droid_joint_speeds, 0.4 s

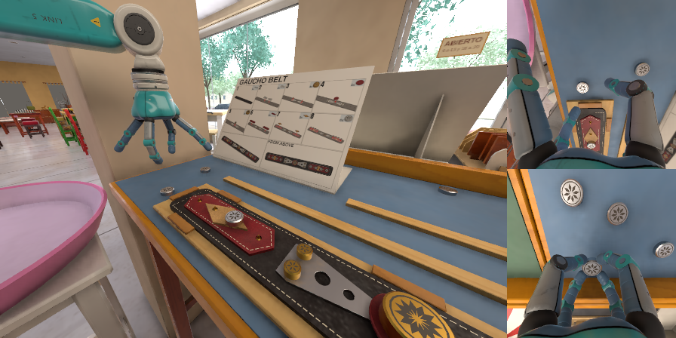R joints 53 81 -55 81 91 -83 -4, 466 -534 901, 0 0 -100, 96 27 0, 25, tips 0 -18 124, 19 0 123, 0 21 123, -20 0 123. L joints 77 63 -70 98 -88 87 65, 485 282 944, 0 0 -100, 97 25 0, 54, tips 0 34 123, 97 0 108, 0 -34 123, -96 0 108. Torso joints 427. Base. Camera 168 18 1057, 91 18 -38, 19 -98 0

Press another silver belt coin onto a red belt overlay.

[0.06, 0.02, 0.05, 0.47, -0.02, -0.10, 0.10, 0.92, 0.000, 0.000, 0.000, 0.000, 0.000, 0.000, 0.000, 0.000, 0.000, 0.000, 0.000, 0.000, 0.00, 0.00, 0.00, 0.00, 0.00, 0.00, 0.00, 0.57, 0.000, 0.000, 0.000, 0.000, 0.000, 0.000, 0.000, 0.000, 0.000, 0.000, 0.000, 0.000, 0.000, 0.000, 0.000, 0.000]
